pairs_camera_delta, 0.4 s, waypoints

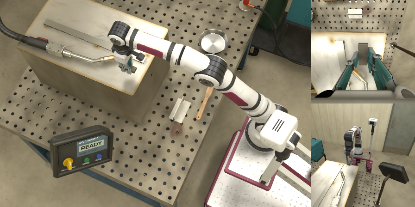R -113 -152 1762, 6 40 91, -43 84 -34, 23. Camera 1976, -6 -40 -91

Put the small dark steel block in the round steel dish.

position x=+123 y=-71 z=+25 rotation rx=-0.9 ry=-5.8 rz=-13.1 grip=-23
